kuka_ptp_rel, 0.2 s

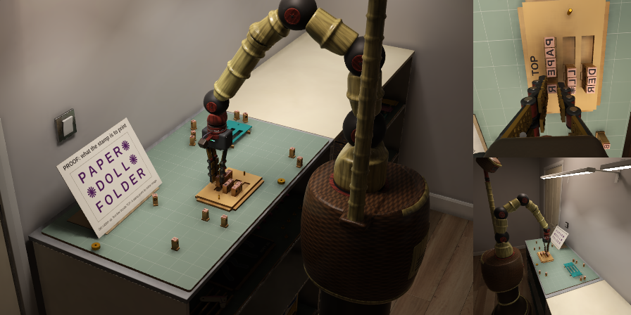R joints -8 5 46 97 0 32 100, 502 68 986, -1 0 -100, -100 2 1, 15. Torso joints 331. Base. Camera -510 1759 2228, 42 -75 -51, -87 -49 0

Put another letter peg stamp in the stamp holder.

PTP_REL {A1 0.22, A2 0.09, A3 0.03, A4 -0.06, A5 -0.01, A6 -0.08, A7 -0.21}
GRIP(9.5)
